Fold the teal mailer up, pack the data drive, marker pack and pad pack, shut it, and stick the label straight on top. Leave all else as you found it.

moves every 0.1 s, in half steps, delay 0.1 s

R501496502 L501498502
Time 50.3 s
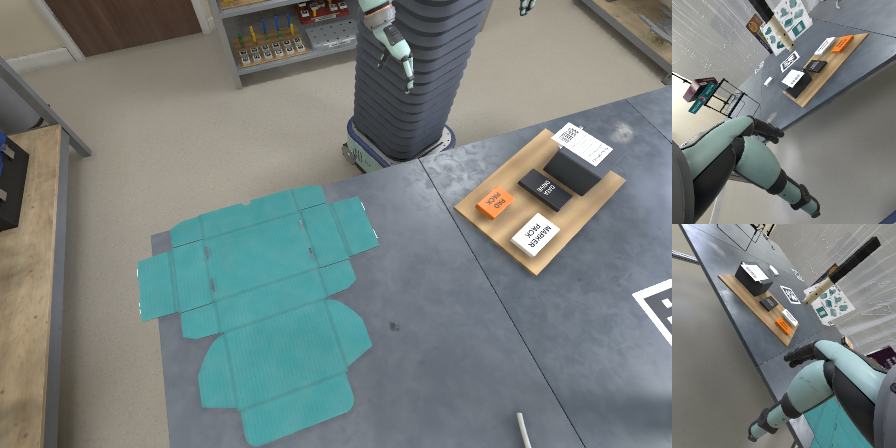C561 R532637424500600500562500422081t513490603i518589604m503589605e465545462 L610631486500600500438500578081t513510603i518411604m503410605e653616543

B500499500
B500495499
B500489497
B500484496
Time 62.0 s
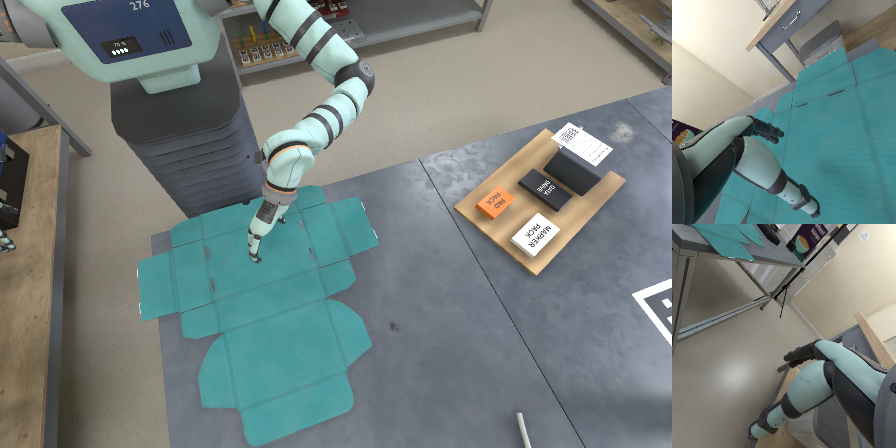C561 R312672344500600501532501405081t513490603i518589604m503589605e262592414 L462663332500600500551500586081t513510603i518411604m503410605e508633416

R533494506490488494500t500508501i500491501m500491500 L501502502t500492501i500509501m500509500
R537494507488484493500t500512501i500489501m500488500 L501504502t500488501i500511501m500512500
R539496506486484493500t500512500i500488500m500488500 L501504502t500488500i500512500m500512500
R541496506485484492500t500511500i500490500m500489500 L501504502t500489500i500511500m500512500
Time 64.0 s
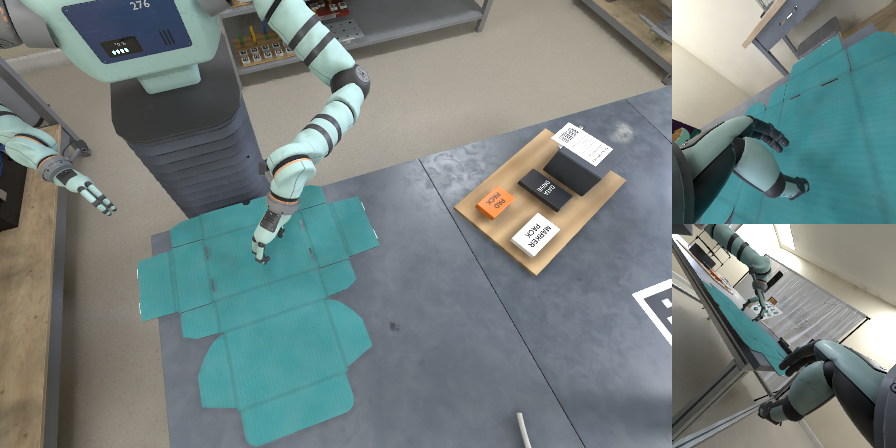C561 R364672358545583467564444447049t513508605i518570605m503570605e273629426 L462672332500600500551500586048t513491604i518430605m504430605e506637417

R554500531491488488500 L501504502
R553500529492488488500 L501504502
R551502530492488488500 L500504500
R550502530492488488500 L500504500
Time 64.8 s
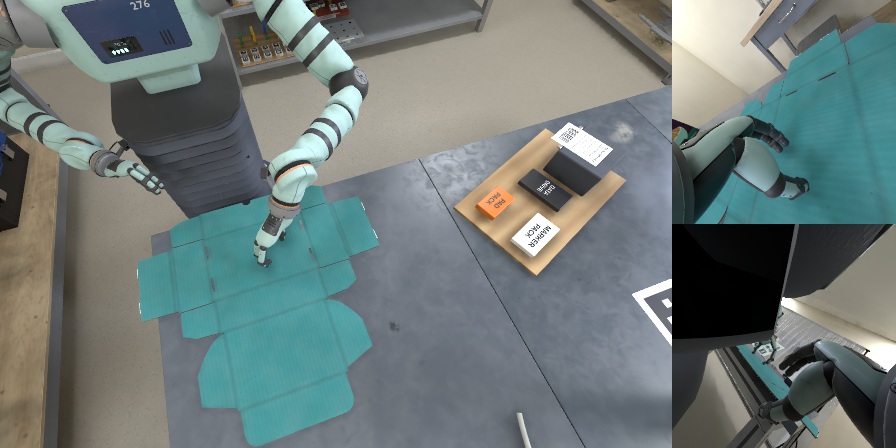C561 R390673372566567466559426469049t513508605i518570605m503570605e285644426 L463676332499600500551500586048t513491604i518430605m504430605e505639418

R506498507499498498500
hold
hold
hold
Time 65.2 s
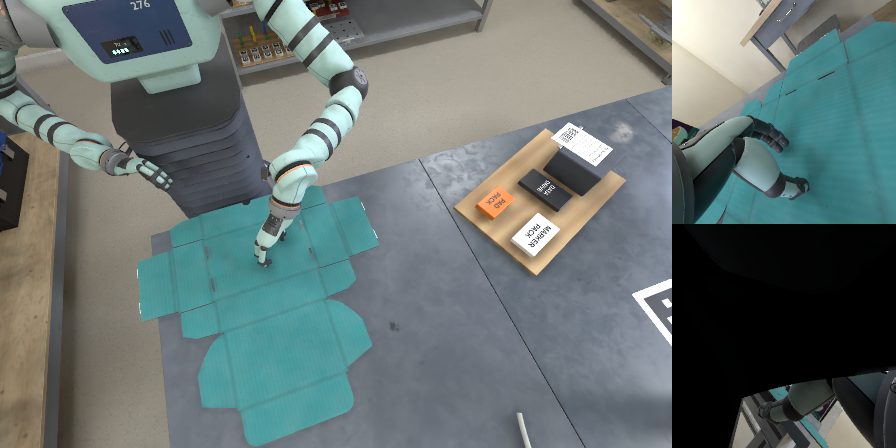C561 R393673374569564466558423472049t513508605i518570605m503570605e287646426 L463676332500600500551500586048t513491604i518430605m504430605e505639418

hold
R499496502
hold
R499496502
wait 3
L498500501
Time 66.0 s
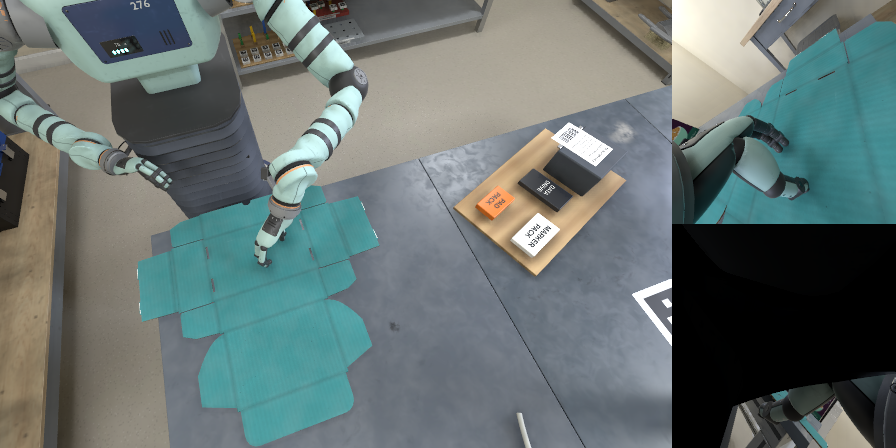C561 R393673374569564466558423472049t513508605i518570605m503570605e286646426 L463676332500600500551500586048t513491604i518430605m504430605e505639418

L499502502
L499504502
L499504502
L499504502
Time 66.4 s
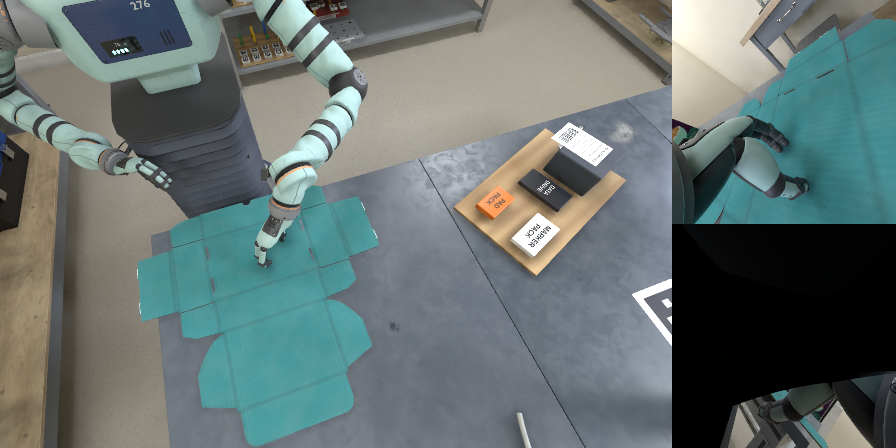C561 R393673374569564466558423472049t513508605i518570605m503570605e286646426 L462677332500600500551500586048t513491604i518431605m504430605e505639418

L498496501
hold
L501498502
hold
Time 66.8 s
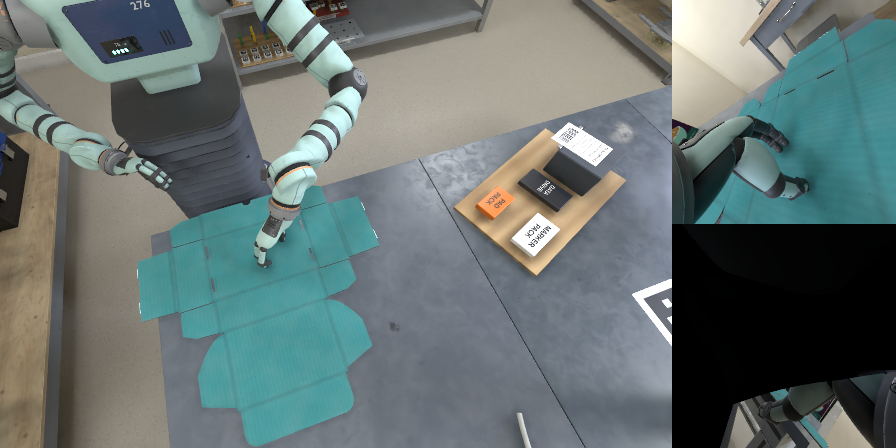C561 R393673374569564467558423472049t513508605i518570605m503570605e286646426 L462677332500600500551500586048t513491604i518430605m504430605e505639418

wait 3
L498500501
L498502501i500501500
L501504502
Lm500500501
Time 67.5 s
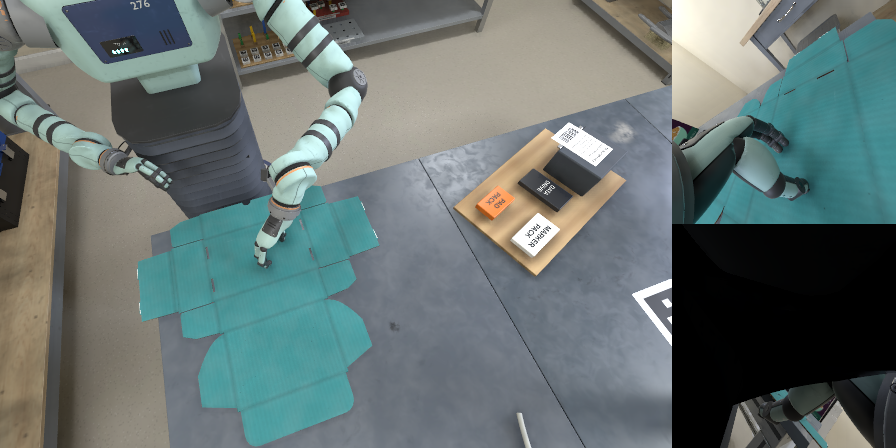C561 R393673374569564466558423472049t513508605i518570605m503570605e286646426 L462677332499600500551500586048t513492604i518431605m504430605e505639418

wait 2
L501502502i500500501
L497502503t500499501
L489504507
L482504509t500499500
L480504510i501500500
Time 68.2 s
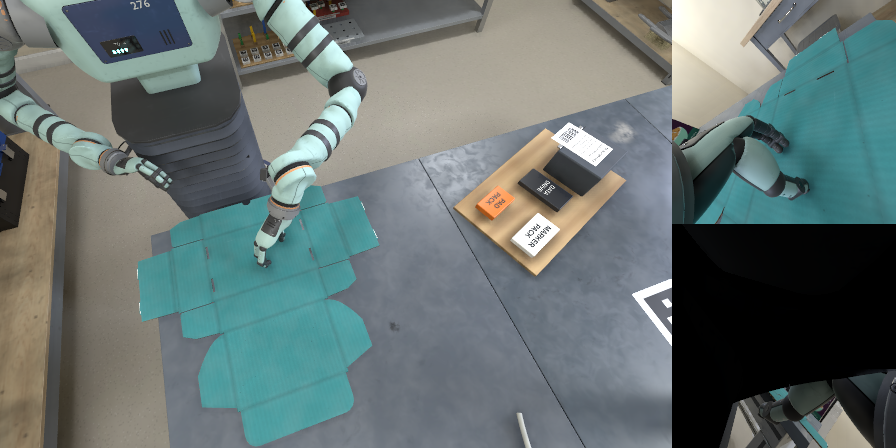C561 R393673374569564466558423472049t513508605i518570605m503570605e286646426 L462677332499600499551501586048t511491605i517431606m503431605e504639418

L478504512t502500500
L478504512t501495500i501504500m500501500
L478504512t501492499i500505499m500503499
L476504513t501494500i500503500m500502500
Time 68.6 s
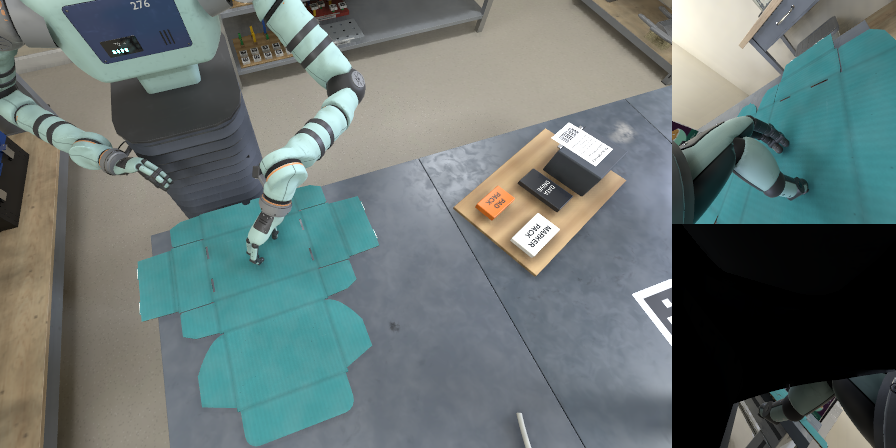C561 R393673374569564466558423472049t513508605i518570605m503570605e286646426 L457677334499600499551501586047t512491605i518431606m503431605e503641418

L476502513t502497500i500501500m500501500
L476502511t502501500i500498500m500499500
L474502511
L473502514t501502500i501497500m500498500
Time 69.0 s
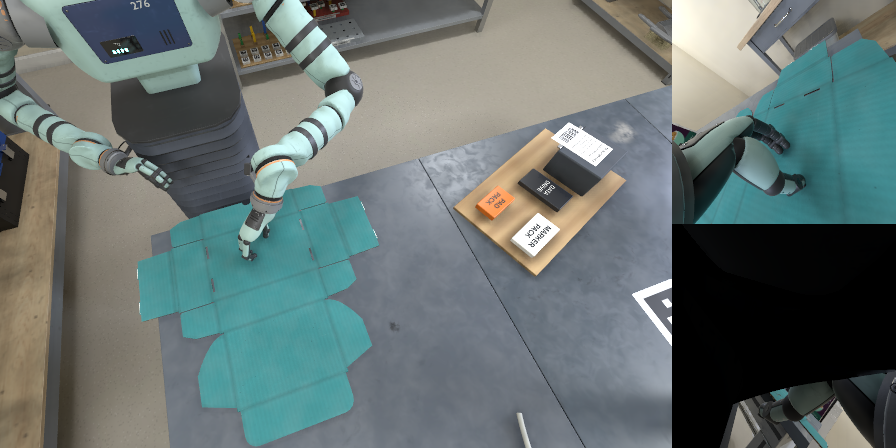C561 R393673374569564466558423472049t513508605i518570605m503570605e286646426 L453677336500600500551500586040t512486604i517435605m503433605e502642418

L475502513t501502500
L475502513
L475502513t501502500
L475502513i500499500
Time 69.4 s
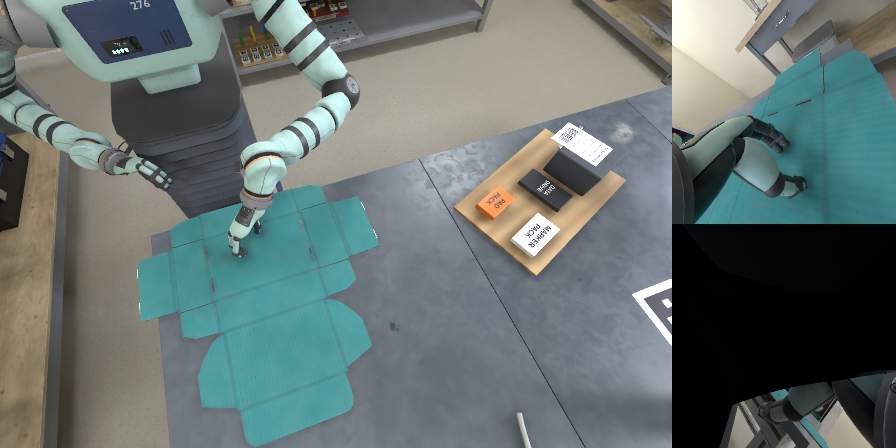C561 R393673374569564466558423472049t513508605i518570605m503570605e286646426 L447677338499600500551500586044t512488604i517433605m503431605e500644418

L475504513
L476504513i500499500
L476502513
L478504510
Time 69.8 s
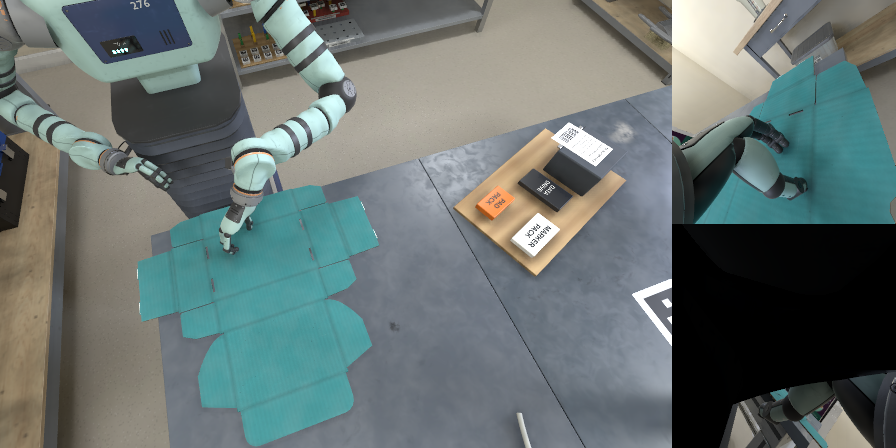C561 R393673374569564466558423472049t513508605i518570605m503570605e286646426 L442677340500600500551501586045t511490604i517432605m503431605e498645418

L480504510
L478504512
L478502512
L480504512
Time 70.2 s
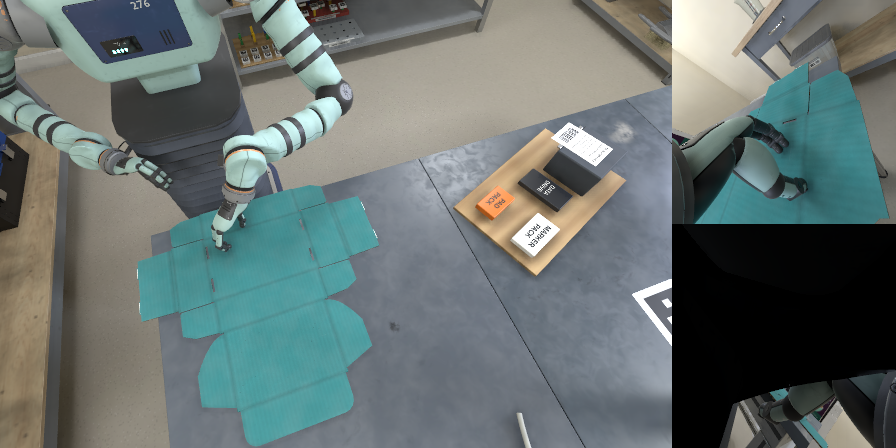C561 R393673374569564466558423472049t513508605i518570605m503570605e286646426 L438677342499600500551501586046t511490604i517432605m503431605e496647417

L486502508
hold
L497504503
hold
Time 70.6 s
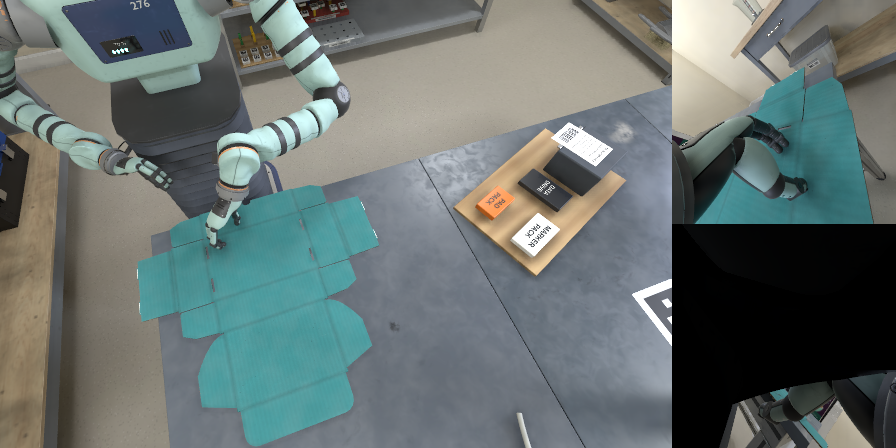C561 R393673374569564466558423472049t513508605i518570605m503570605e286646426 L435677343499600500551501586046t511490604i517432605m503432605e495648417

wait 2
R487494491512506492500t500505500i500495500m500495500 L499500502
R476492482522514484500 L499496502
R472492481526516483500i500495500m500495500 L499492502
R472490481526516483500t500504500i500496500m500496500 L499488502499500498500t500501500i500499500m500499500
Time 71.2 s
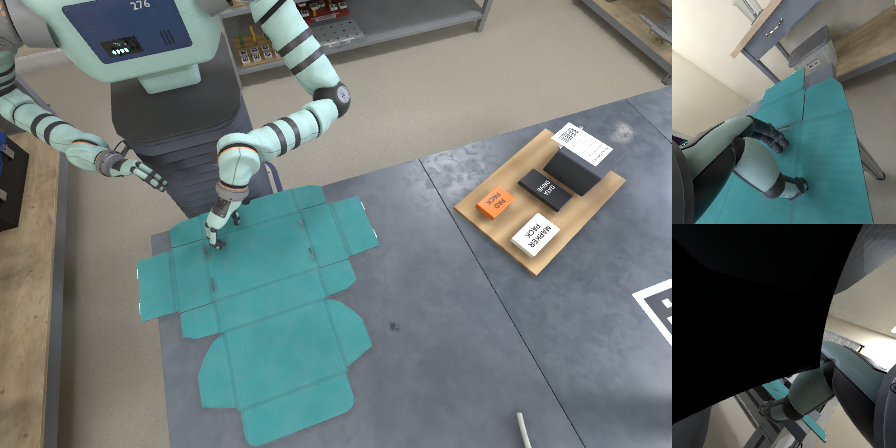C561 R390672372571563469551423462043t513511605i518567605m503567605e286645428 L435677343499600500551500586046t512490604i517432605m503431605e495648417

R474492480526516483500t500501500i500499500m500499500 L501486502
R476494482526516481500t500509499i500494499m500497500 L501486502
R476494482526516481500t500501500i500499500m500499500 L501486502
R478494481526516483500t500506499i500495499m500497499 L501488502
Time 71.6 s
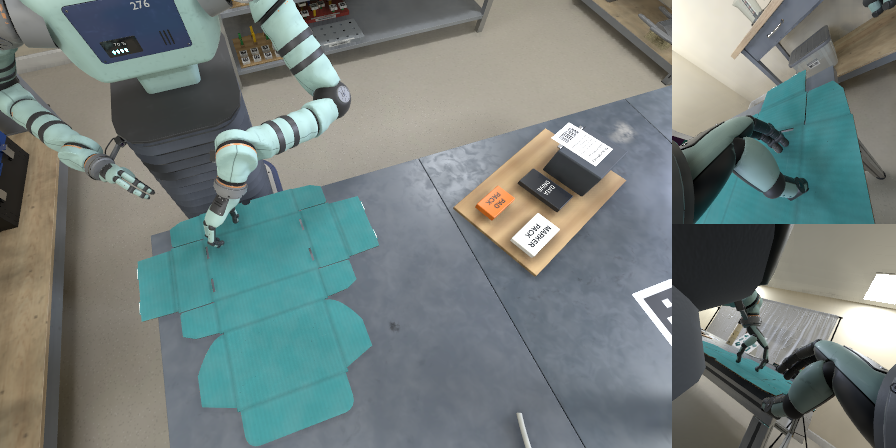C561 R385671367576559473535427441036t513515605i518563605m504564605e286643433 L435675343500600500551500586047t512491604i517431605m503430605e495647416

R478496481526516483500t500498500i500501500m500499500
R478496481526516483500m500500501
R478498481526516483500m500501501
R481498482526516483500
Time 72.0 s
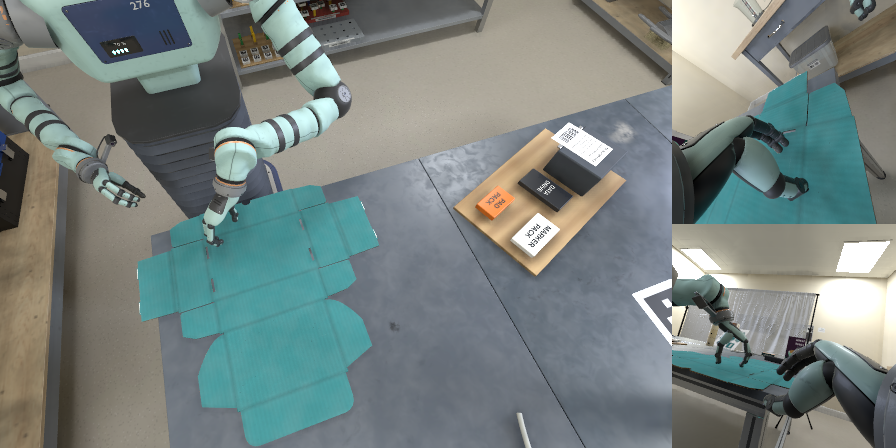C561 R380670362581553476518438423032t513517604i518561605m504562605e287643436 L435673344500600500551500586048t512491604i517431605m503430605e496646416

R481496484526516483500
R482496486526516483500
R484498486526516483500i500501500
R485498483526516483500
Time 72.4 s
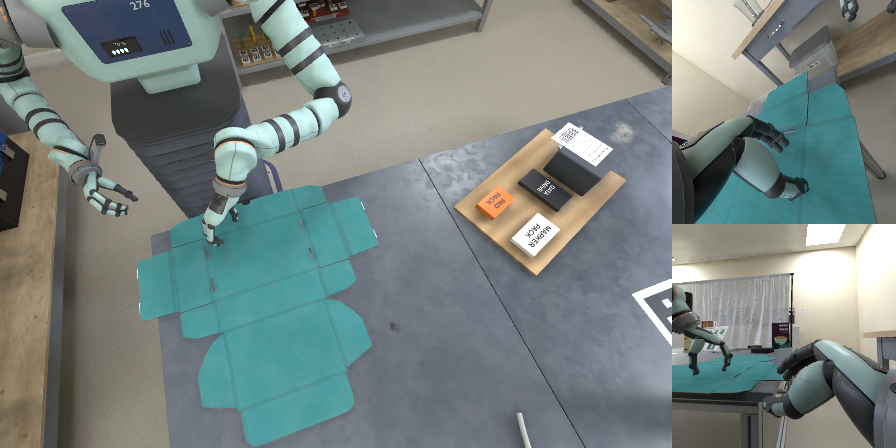C561 R376670358585547477500455411034t513516604i518562605m504563606e290643441 L435673343500600500551500586048t512491604i517431605m503430605e496646416

R486498485526516483500
R486498487526516483500
R486498487526516483500
R489498489526516483500
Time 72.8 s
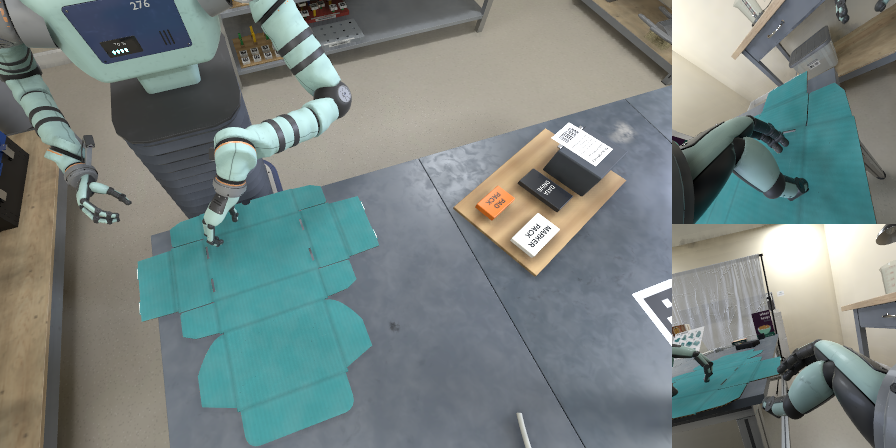C561 R372670355588540475484476404034t513516604i518563605m504563606e295645445 L435673343500600500551500586048t512491604i517431605m503430605e496646416

R491498488526516483500
R491498488527516484500
R492498488529510486500
R494500487532504487500
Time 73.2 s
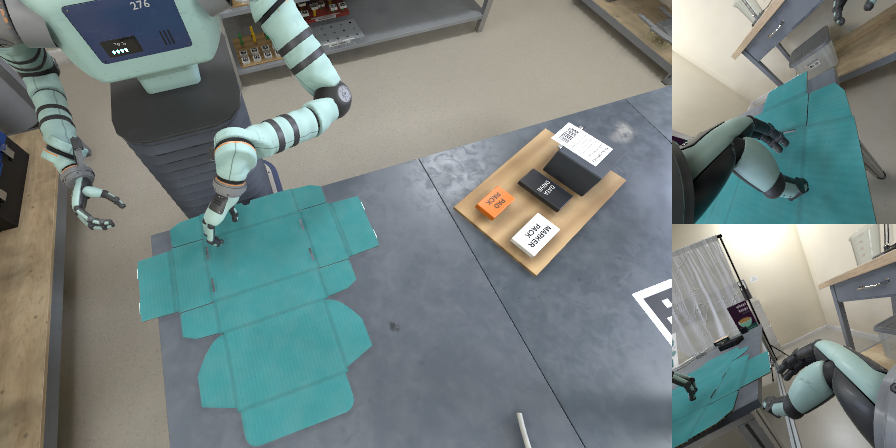C561 R370670351590533472471499404034t513516604i518563605m504563606e304648450 L435673344500600500551500586048t512491604i517431605m503430605e496646416

R494500485532502489500
R493502483532502489500
R495504483534502489500
R497506480534502489500
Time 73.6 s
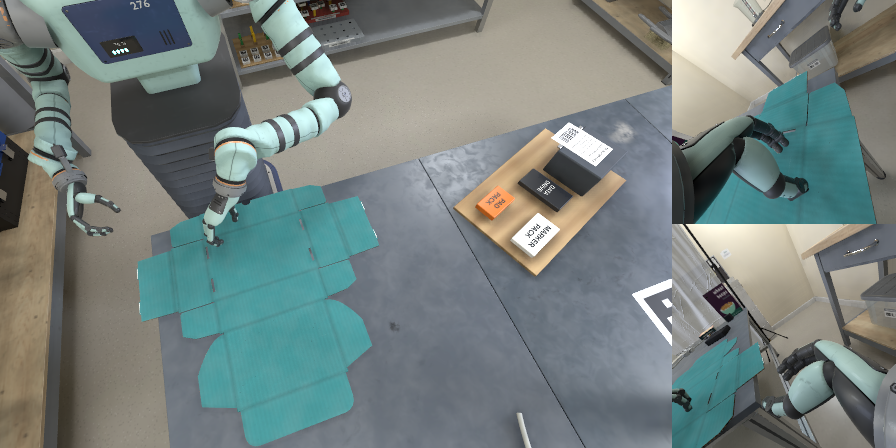C561 R369670348593531478470526408034t513516604i518563605m504563606e307652447 L435673343500600500551500586048t512491604i517431605m503430605e496646416

R499508480532502489500
R499508480532502487500
R500508477534502487500
R502510477534500489500
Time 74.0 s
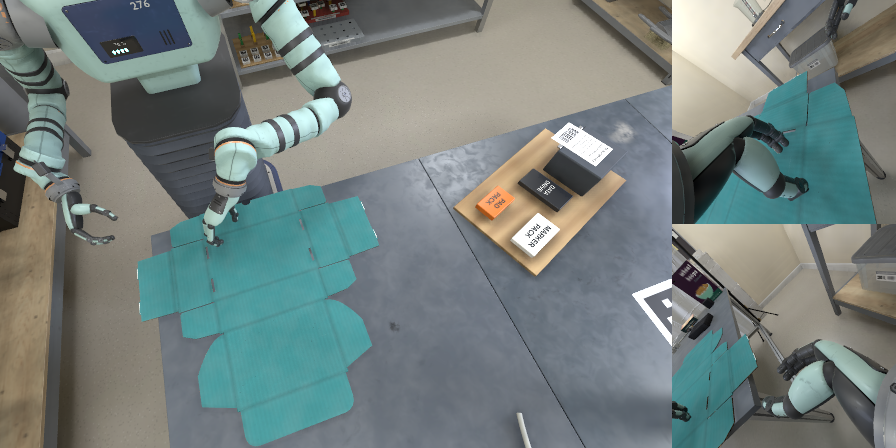C561 R369672343595526485473551419034t513516604i518563605m504563606e306656438 L435673343500600500551500586048t512491604i517431605m503430605e496646416

R504510478532500489500
R504510476532502489500
R504510476534502489500
R506510478534500489500
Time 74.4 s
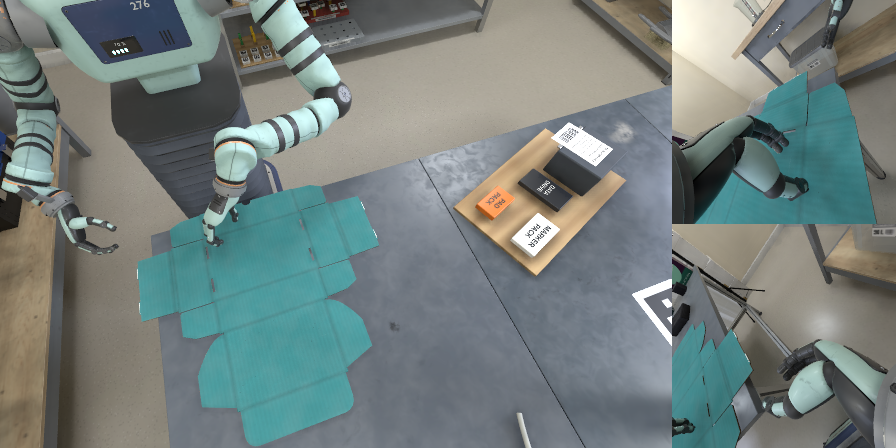C561 R369675338597520490478573436034t513516604i518563605m504563606e303658426 L435673343500600500551500586048t512491604i517431605m503430605e496646416

R508508477532500487500
R510508477532502487500
R510508477532502489500
R512508476534502489500
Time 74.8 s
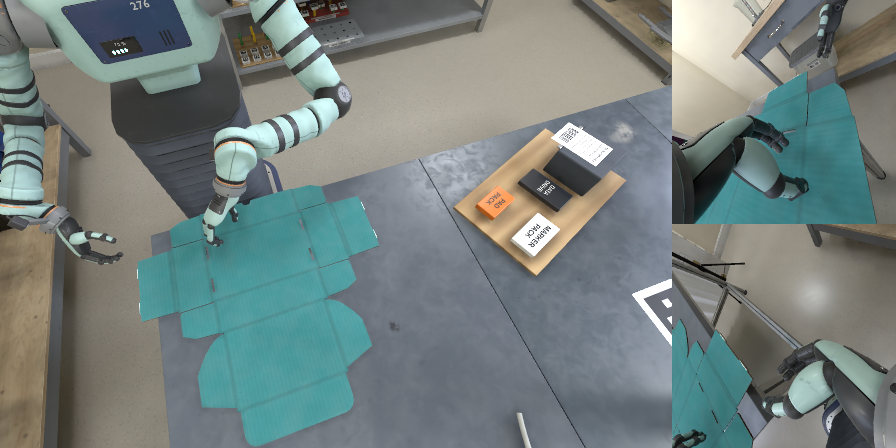C561 R371678332599513494486589457034t513516604i518563605m504563606e300658413 L435673343500600500551500586048t512491604i517431605m503430605e496646416

R512506476534500489500
R513504478532500489500e506498447
R515504479532502489500
R518502481530502490500
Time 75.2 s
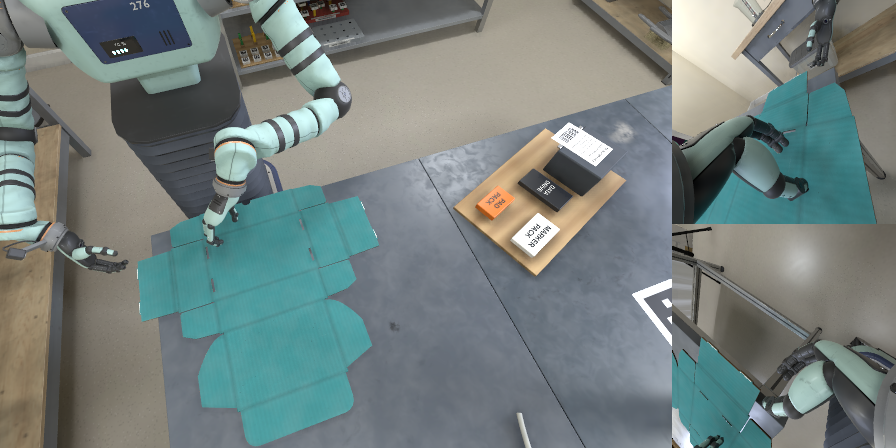C561 R374679326600505495494598482034t513516604i518563605m504563606e300657401 L435673343500600500551500586048t512491604i517431605m503430605e496646416

R524500483521500492500
R534500489511500495500
R547498498
R555498504
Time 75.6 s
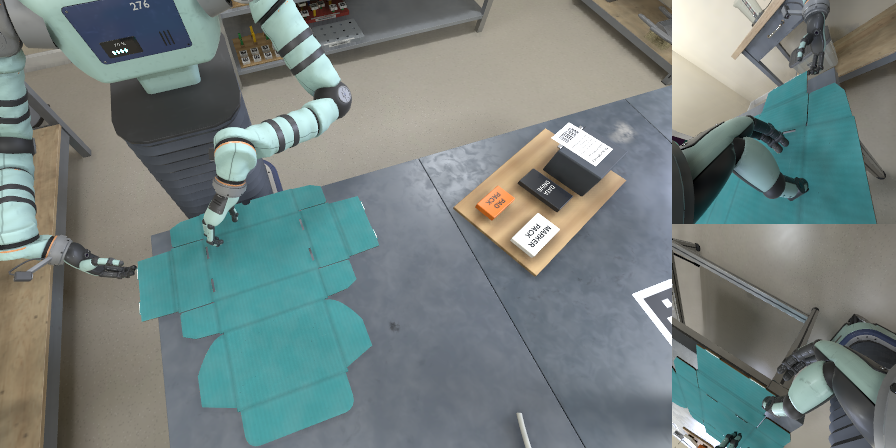C561 R380680322600499495501600499034t513516604i518563605m504563606e303657392 L435673343500600500551500586048t512491604i517431605m503430605e496646416

R536496505
R511496503
hold
hold
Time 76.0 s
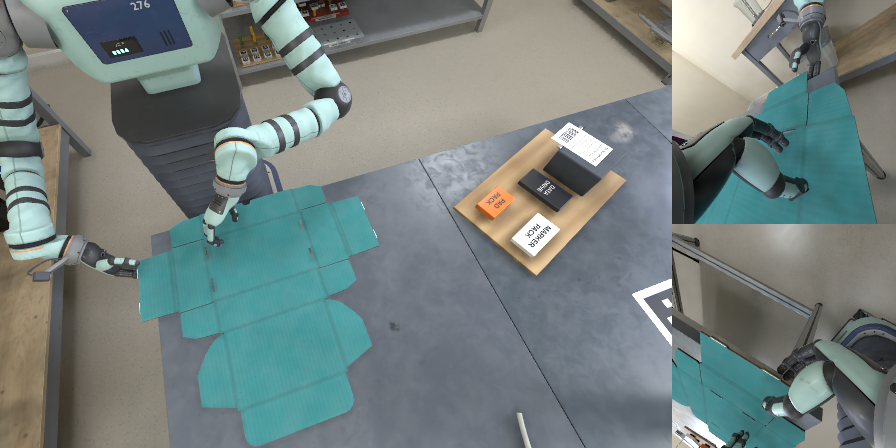C561 R388680323600499495501600499034t513516604i518563605m504563606e307658391 L435673343500600500551500586048t512491604i517431605m503430605e496646416

Rt500505500i500496500m500494499
R501498502
Ri500496500
Rt500504500i500496500m500495500
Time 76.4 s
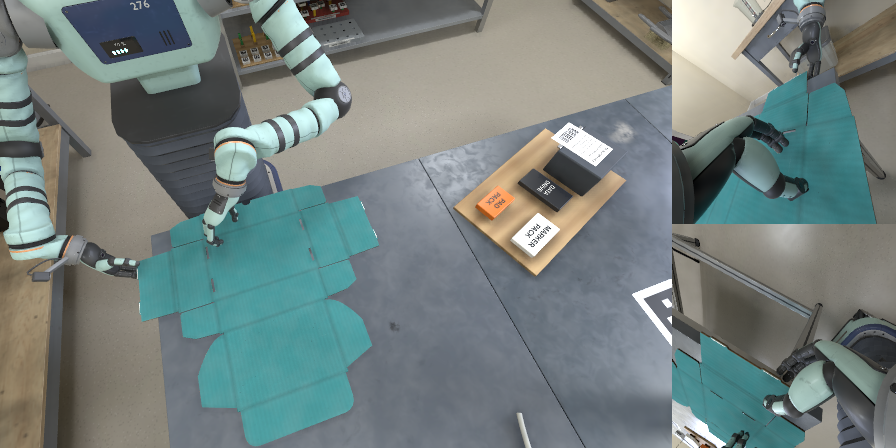C561 R387680323600499495501600499028t513519604i518560605m504559605e307658391 L435673343500600500551500586048t512491604i517431605m503430605e496646416

Rt500503500i500496500
Rt500504500i500496500m500496500
Rt500504500i500496500m500495500
Rt500504500i500496500
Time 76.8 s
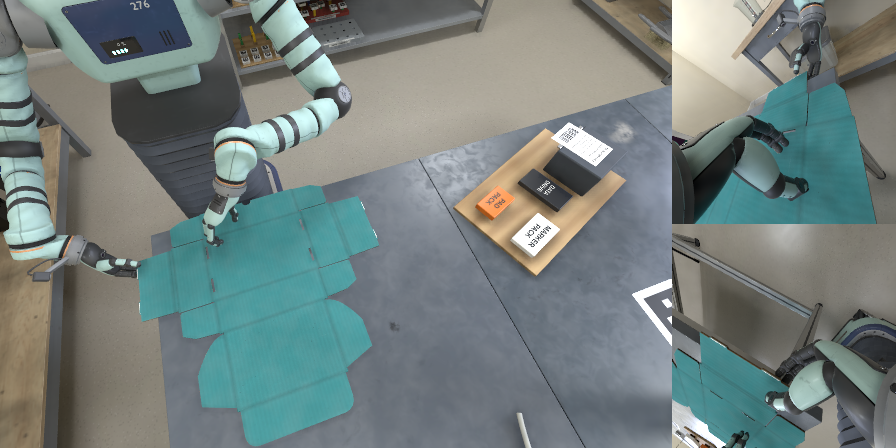C561 R387680323600499495501600499019t513523604i518556605m504554605e307658391 L435673343500600500551500586048t512491604i517431605m503430605e496646416

Rt500504500i500496500m500496500
Rt500504500i500496500m500495500
Rt500504500i500496500m500495500
Rt500504500i500496500m500495500
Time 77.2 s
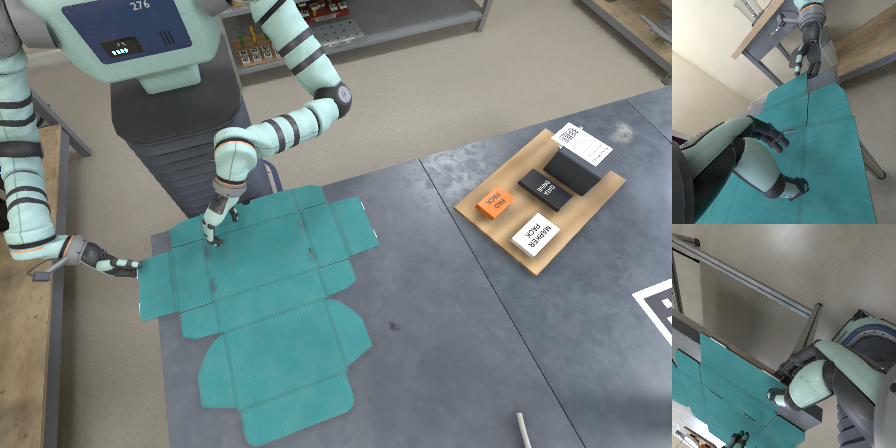C561 R387680323600499495501600499010t513527604i518551605m504549605e307658391 L435673343500600500551500586048t512491604i517431605m503430605e496646416

Rt500504500i500496500m500495500
Rt500504500i500495500
Rt499501500i500495500m500500499
Rm500498499
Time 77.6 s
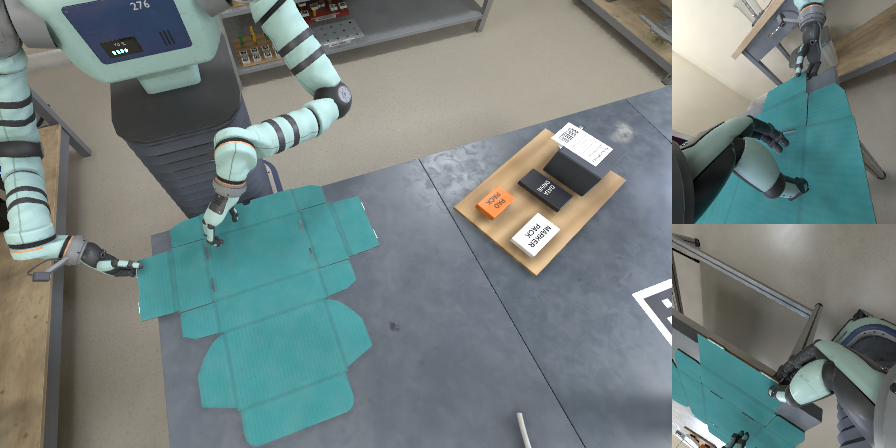C561 R387680323600499495501600499002t513531605i518546605m503544606e307658391 L435673343500600500551500586048t512491604i517431605m503430605e496646416

Rt500507497i500497498m500496498
Rt501514495i499494497m500494498
Rt502517493i499492496m500494497
Rt502516494
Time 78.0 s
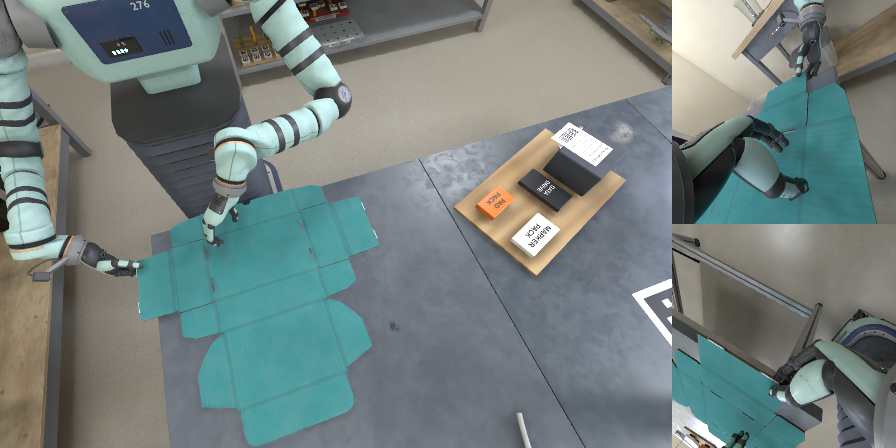C561 R387680323600499495501600499000t513532604i518543605m503543605e307658391 L435673343500600500551500586048t512491604i517431605m503430605e496646416

Rm501493497
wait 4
R502496501
hold
hold
hold
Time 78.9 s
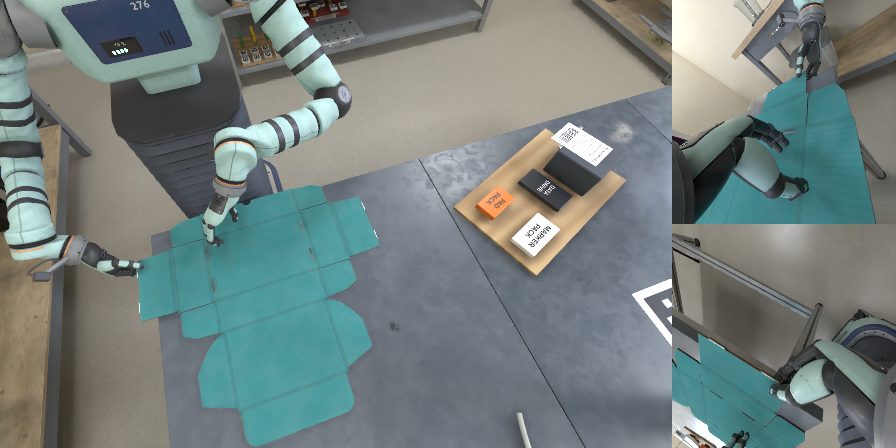C561 R388680323600499495500600499000t513533604i517543605m503543606e307659391 L435673343500600500551500586048t512491604i517431605m503430605e496646416

R491498506
R484498509
R480496510e492500510
R480496510
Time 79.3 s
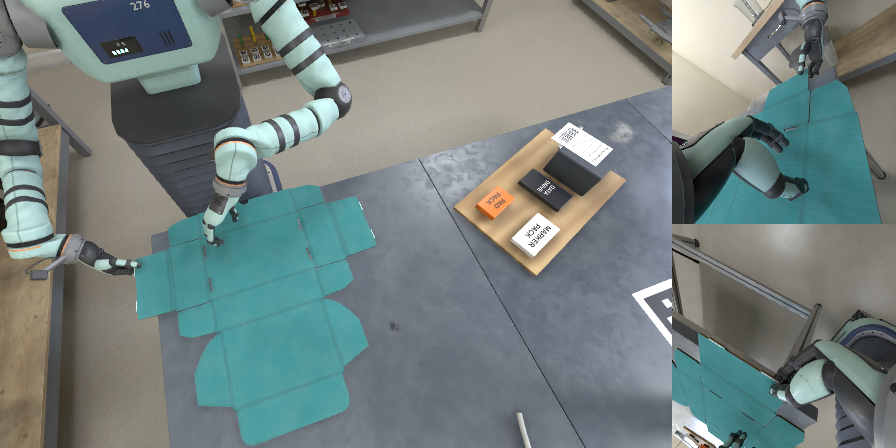C561 R385680324600500495500600499000t513533604i517543605m503543606e306658392 L435673343500600500551500586048t512491604i517431605m503430605e496646416

R482498509
R479498508
R477496508
R476496511
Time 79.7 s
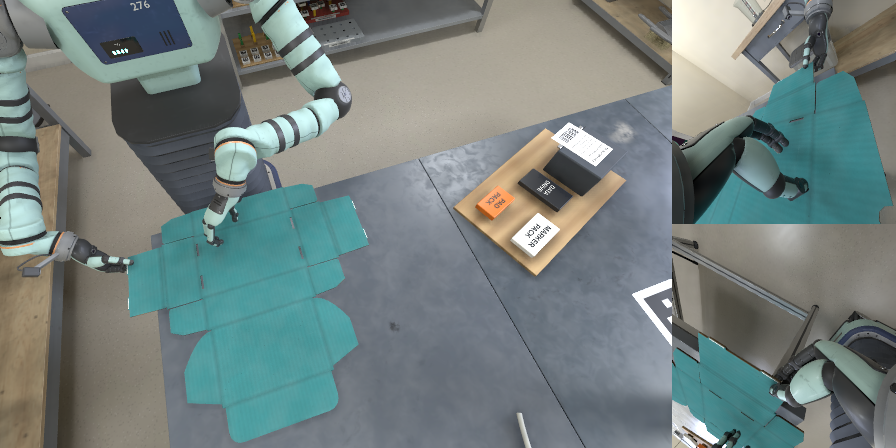C561 R381680325600500495500600499000t513533604i517543605m503543606e303658394 L435673343500600500551500586048t512491604i517431605m503430605e496646416

R476498511
R476498511
R476496511
R474496511
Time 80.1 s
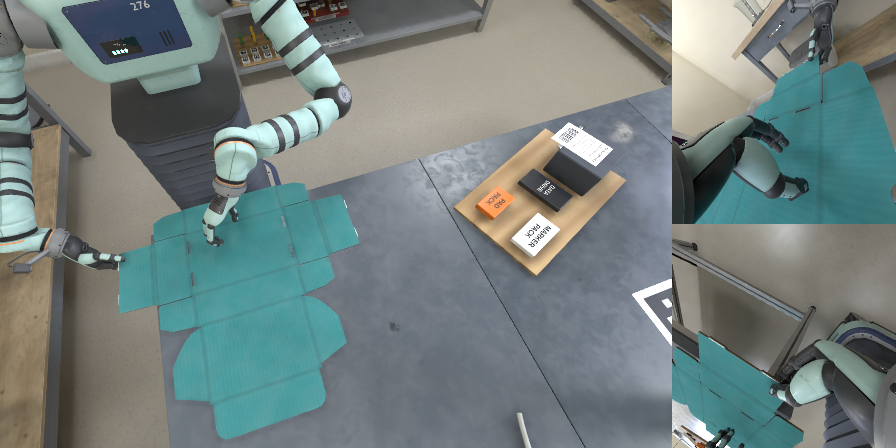C561 R375680327600499495501600499000t513533604i517543605m503544606e300656397 L435673343500600500551500586048t512491604i517431605m503430605e496646416

R474498511
R475498513
R476496511e492496515
R476496511
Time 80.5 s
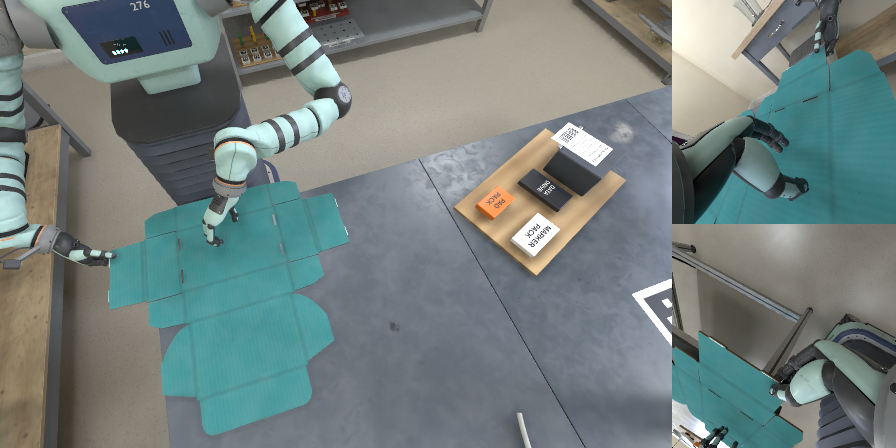C561 R369680329600500495500600499000t513533604i517543605m503544606e296654400 L435673343500600500551500586048t512491604i517431605m503430605e496646416

R476498511
R476498511m501492495
R477496508
R479496508
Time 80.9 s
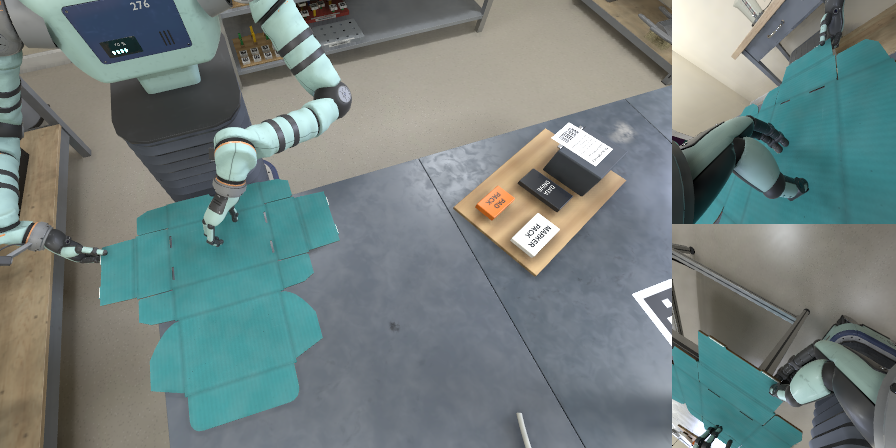C561 R364681331600500495500600499000t513533604i517543605m504543606e294653404 L435673343500600500551500586048t512491604i517431605m503430605e496646416

R480496510
R482496509
R482498509
R483498507
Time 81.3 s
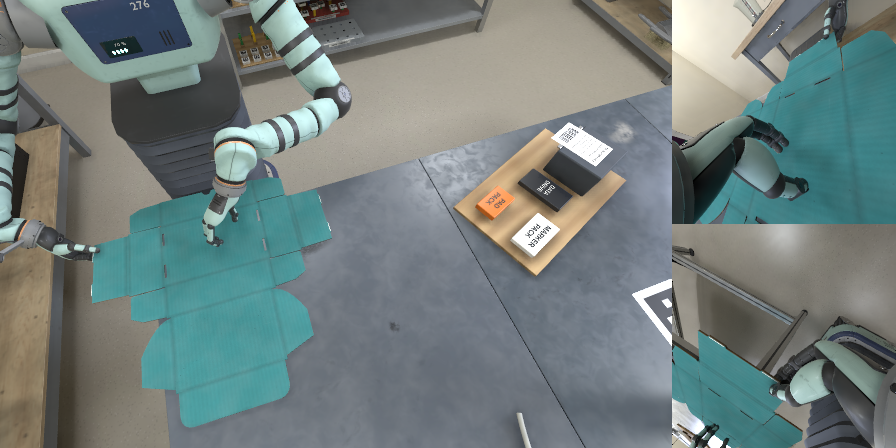C561 R359680333600499495501600499000t513533604i517543605m505543605e291651406 L435673343500600500551500586048t512491604i517431605m503430605e496646416

R491496505
hold
hold
R499498504500498500500t502518493i500491496m499491496
R499498504500496500500t503524489i499487494m499489494
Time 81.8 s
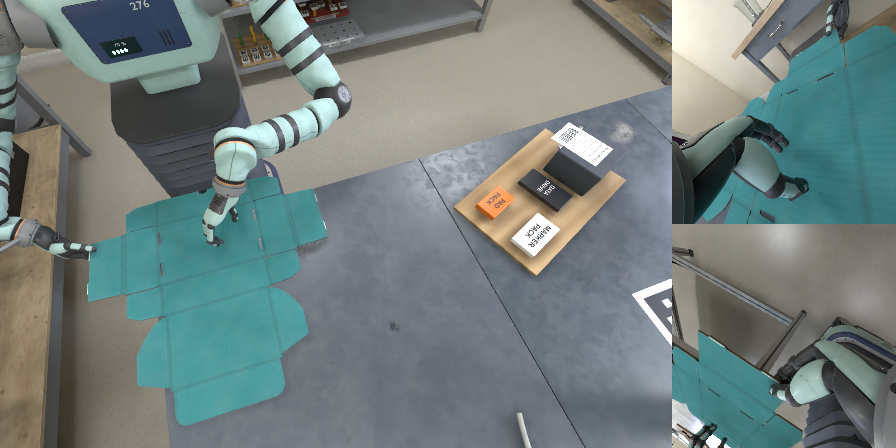C561 R357680333600499495501600499000t513533604i517543605m505543605e290651407 L435673343500600500551500586048t512491604i517431605m503430605e496646416

R499498504500496500500t504524488i499487493
R497498505500496500500t503525488m500488493
R497498505500496500500m497488493
R497498505500494500500e503502495
